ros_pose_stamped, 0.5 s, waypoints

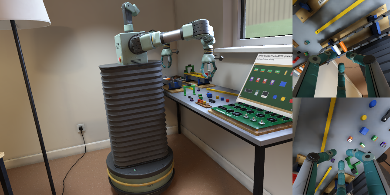R 500 -244 860, 1 0 -100, -100 1 -1, 30, tips 0 -23 147, 20 12 147, -20 12 147. L 362 170 916, 0 6 -100, -1 -100 -6, 30, tips 0 23 147, 20 -11 147, -20 -11 147. Base. Camera -276 -1470 1093, 24 94 -24, 96 -27 -10
right_pose: {position: {x: 0.5002, y: -0.2443, z: 0.8597}, orientation: {x: -0.705, y: 0.709, z: -0.002, w: 0.002}}
right_gripper: {position: 0.0297}
right_thumb: {thumb_x: 0.0000, thumb_y: -0.0226, thumb_z: 0.1468}
right_index: {index_x: 0.0197, index_y: 0.0117, index_z: 0.1466}
right_middle: {middle_x: -0.0198, middle_y: 0.0119, middle_z: 0.1465}
left_pose: {position: {x: 0.3624, y: 0.1702, z: 0.9161}, orientation: {x: -1.000, y: 0.005, z: 0.001, w: 0.028}}
left_gripper: {position: 0.0298}
left_thumb: {thumb_x: 0.0000, thumb_y: 0.0229, thumb_z: 0.1468}
left_index: {index_x: 0.0200, index_y: -0.0114, index_z: 0.1469}
left_middle: {middle_x: -0.0199, middle_y: -0.0111, middle_z: 0.1469}
base: {forward: 0.0000, left: 0.0000, turn_left: 0.000}

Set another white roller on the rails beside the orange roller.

right_pose: {position: {x: 0.5001, y: -0.2437, z: 0.8599}, orientation: {x: -0.705, y: 0.709, z: -0.002, w: 0.002}}
right_gripper: {position: 0.0299}
right_index: {index_x: 0.0194, index_y: 0.0117, index_z: 0.1462}
right_middle: {middle_x: -0.0199, middle_y: 0.0119, middle_z: 0.1466}
left_pose: {position: {x: 0.3311, y: 0.3842, z: 0.8784}, orientation: {x: -0.997, y: 0.005, z: 0.000, w: 0.078}}
left_gripper: {position: 0.0300}
left_thumb: {thumb_x: 0.0000, thumb_y: 0.0232, thumb_z: 0.1469}
left_index: {index_x: 0.0200, index_y: -0.0112, index_z: 0.1470}
left_middle: {middle_x: -0.0198, middle_y: -0.0110, middle_z: 0.1470}
base: {forward: 0.0000, left: -0.0002, turn_left: 0.000}
